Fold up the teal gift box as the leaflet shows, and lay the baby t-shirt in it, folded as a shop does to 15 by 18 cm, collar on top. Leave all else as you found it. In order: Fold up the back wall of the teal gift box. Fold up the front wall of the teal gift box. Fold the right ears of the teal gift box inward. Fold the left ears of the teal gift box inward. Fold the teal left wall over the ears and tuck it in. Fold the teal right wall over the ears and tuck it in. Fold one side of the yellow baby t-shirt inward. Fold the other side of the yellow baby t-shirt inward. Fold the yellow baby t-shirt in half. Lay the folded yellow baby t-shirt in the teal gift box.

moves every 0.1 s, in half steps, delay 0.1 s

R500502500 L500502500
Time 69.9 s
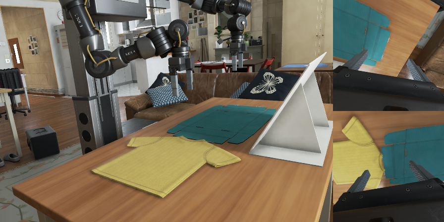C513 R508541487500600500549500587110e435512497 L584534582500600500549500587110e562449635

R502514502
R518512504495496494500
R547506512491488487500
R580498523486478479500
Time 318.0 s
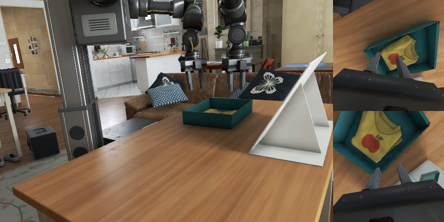C513 R565550515498600503596501529045e543450466 L526550541504599489596499529045e533459604

R523528506498540500500 L492528523504542502500
R523528506500540500500 L494530521504542500500
R520532504500542498500 L494532519504542500500
R516534502498542498500 L494534517504542500500
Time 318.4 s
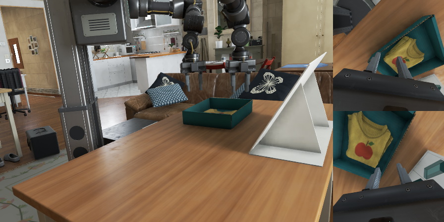C513 R569553516499600503600501502045e542455469 L524553546501600491600499501045e533460606

R514536503498540500500 L493536515504540500500
R511536505498540500500 L495538514504540500500e501500490
R510538503498542500500 L499538512504542500500e501502488
R506540501498542498500 L499540508504542500500
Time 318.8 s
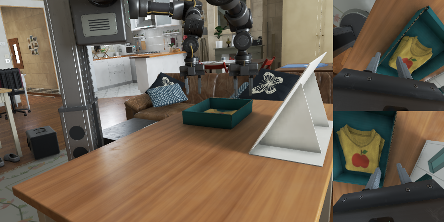C513 R572557517499600502597501474045e542460472 L523557549499600494596499473045e533460605

R506540501500542498500 L496540504504540500500
R502540502500538500500 L496542502504536500500
R502538502498532500500 L498538502504532500500
R500530502498520500500 L498530502502520500500
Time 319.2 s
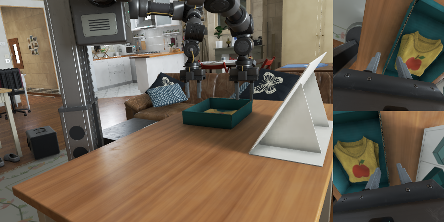C513 R573562517500600501586501449045e541465474 L523563550498600497586500449045e533463603

hold
hold
L498514500500500500500
hold
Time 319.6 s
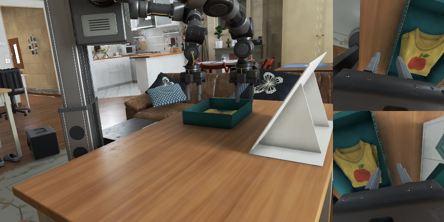C513 R573564517500600500583500444045e540466475 L523564550498600497583501444045e533463602

R500526498 L500526500
R500548498 L502546500
R498568500 L502564500
R500574502 L504570498
R498568502 L502564496
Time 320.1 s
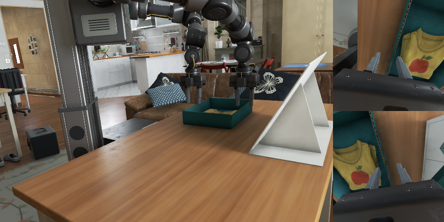C513 R573571517500600500583501444045e539472477 L523571550497600497582501443045e532470601

R500554500 L502554498
R498546498 L500546498
R500542498 L498544500e497514490
R502538502 L500540502e497512492
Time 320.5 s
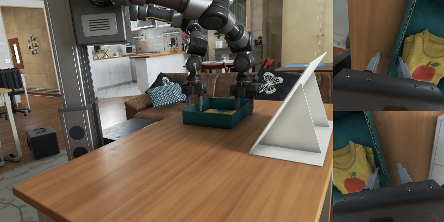C513 R573579517500600500583501444045e537478480 L523579549497600497583501444045e530475600

R505530508 L505532506e498508498
R505524514 L509524509e497508508
R506518518 L511518513
R508514519 L513514515
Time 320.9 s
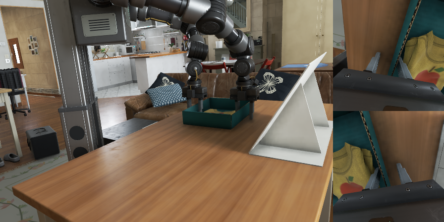C513 R574582518500600500583501444045e535480485 L525582550497600498583501444045e530476601

R508514519 L513514515
R508514517 L515514515
R506514518 L516516517
R506514520 L518514516
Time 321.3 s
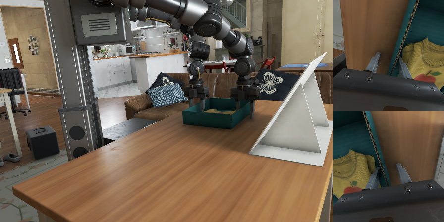C513 R575582522500600500583500444045e533481491 L527582553497600497583501444045e530476603

R504514520 L517514512
R504514520 L517514510
R502514520 L517514510
R502514518 L517514508
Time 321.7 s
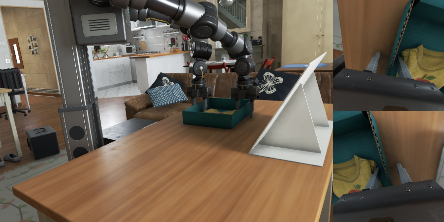C513 R576582526500600500583500444045e530483499 L531582556497600497582501443045e530475605

R499514516 L514514505
R497512512 L512514503
R497512510 L510514501
R499512506 L508512501
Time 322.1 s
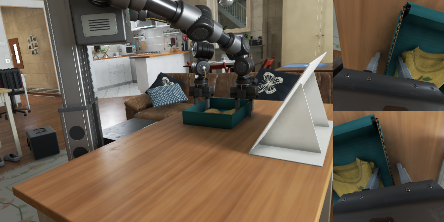C513 R576582529500600500583500444045e528484502 L533582557497600497582501443045e530475605

hold
hold
hold
R504512498 L494514501
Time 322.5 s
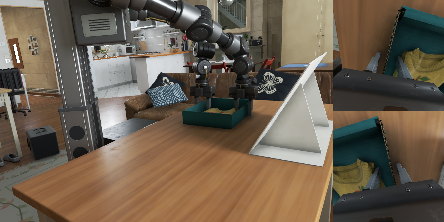C513 R576582529500600500583500444045e528484503 L534582557497600497583501444045e530475605

R507512493 L490514503
R509514491 L488514505
R507514491 L489512507
R507512491 L488510505
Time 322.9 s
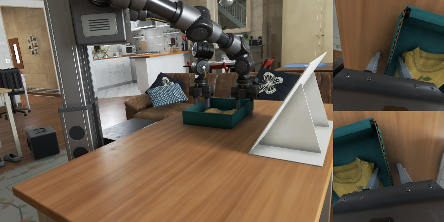C513 R577582528500600500583500444045e527484504 L532582558497600497583501444045e530475607

R507506491 L488506503
R507504491 L488504501
R505502489 L488502499
R499496484 L487492493
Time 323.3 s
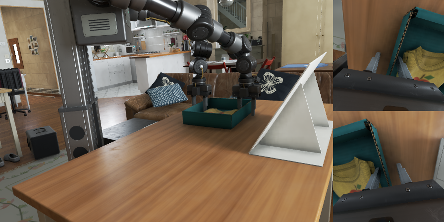C513 R579580526500600500583500444045e528483502 L530580558498600497582500443045e530474608

R492482481 L487480485e509472489
R490472479 L486472479e511466485
R488468479 L486468479e509468487
R486466479 L486466479
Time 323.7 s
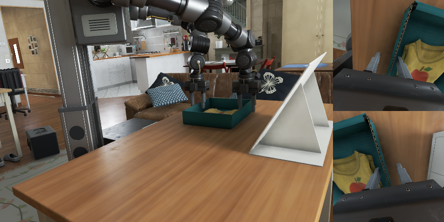C513 R577573522500600500583500444045e536475487 L528573555498600497583500444045e532468606

R484462479 L486464483
R484464479 L486464481
R486468481 L486466481
R491484487 L491480485
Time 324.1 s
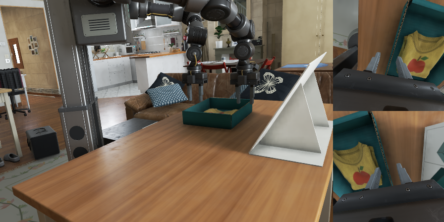C513 R574564519500600500583500444045e540468476 L525563552498600497583500444045e533462604

R495500494
hold
hold
hold
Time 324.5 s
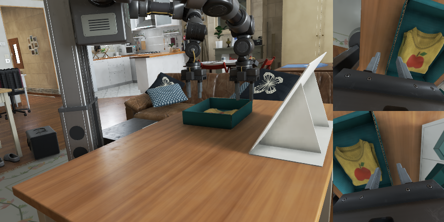C513 R574562518500600500583500444045e540466475 L524561551498600497583501444045e533461604

hold
hold
R500516498 L500514496
hold
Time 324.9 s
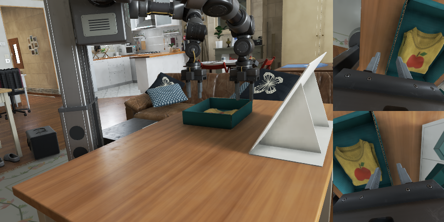C513 R574562518500600500583500444045e540466475 L524561551497600497583501444045e533461603

hold
hold
R498478496500504500507 L500488502500500500507
R493444493500510500514 L499462506500500500514
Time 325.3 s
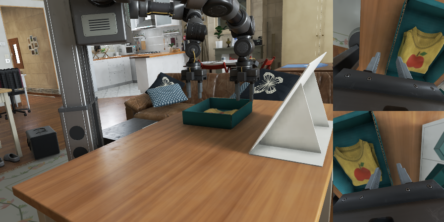C513 R573561517500600500582500443045e541466474 L524560550497600497582501443045e533460603

R489424487502514498500 L499446508
R480430482500514500520e508434455 L495448513500500500514e501442514
R472434475500514500500e506428451 L498450516
R463438469500514502508 L498450522500500500508
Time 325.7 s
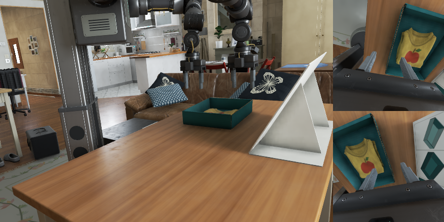C513 R570544514501600501577500436066e542453465 L524548553498600497583500444066e534449607

R454446464500514502500 L496452526
R450454460500514502507e495426446 L495456531502500500507
R444460457500514502500e491426449 L491462537
R439466451498516502507e489442443 L490466543500500502507
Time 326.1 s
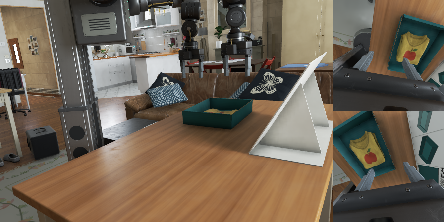C513 R561532507501600501570500429081e542440454 L523536558498600498583500444081e532440613

R435474450498516502500e485450443 L487470549
R435478450500514502507e482452441 L489470553500500500507
R433486450500514502500e483466443 L487476557
R431492448500514502508e482482439 L486480562500500500508
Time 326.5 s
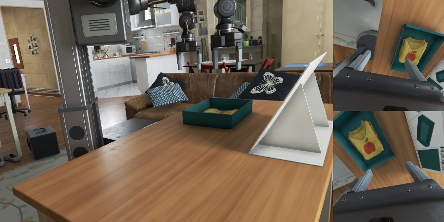C513 R548525497501600501563500422095e538432442 L521528569498600497583500444095e528432624

R433498446500514500500e481486444 L484486562
R433502446500514502507 L486490562500500502507
R433504446500514502500 L486492564
R435506450498514502500 L487496559
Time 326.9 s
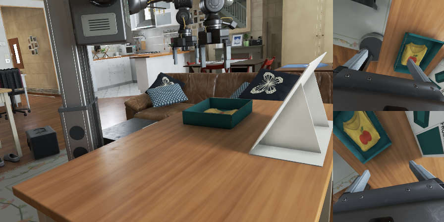C513 R535522487501600501555501416110e534430431 L519523581498600497583500444110e522428637

R457508468 L492502539
R481512488
R498514498 L500514504
L502516500
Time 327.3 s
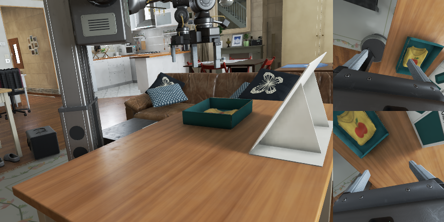C513 R529521483500600500552500414110e533429428 L517521586497600497583501444110e519428643

hold
hold
hold
R498512502 L498514502
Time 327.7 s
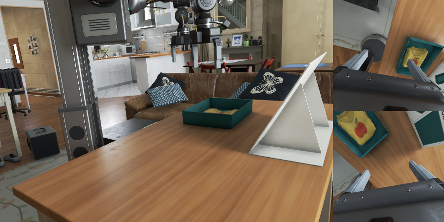C513 R530521483500600500552500414110e533429428 L517521586497600497583501444110e519428642

hold
hold
hold
hold
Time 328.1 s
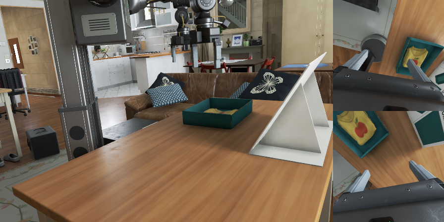C513 R530521483500600500552500414110e533429428 L517521586497600497583501444110e519428643

hold
hold
hold
hold
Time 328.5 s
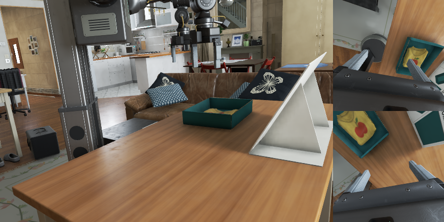C513 R529521483500600500552500414110e533429428 L517521586497600497583501444110e519428643

hold
hold
hold
hold
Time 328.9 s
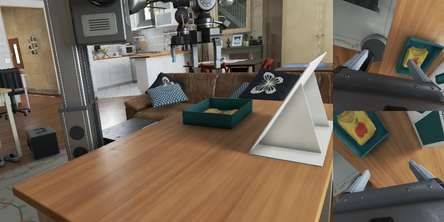C513 R530521483500600500552500414110e533429428 L517521586497600497583501444110e519428643

done
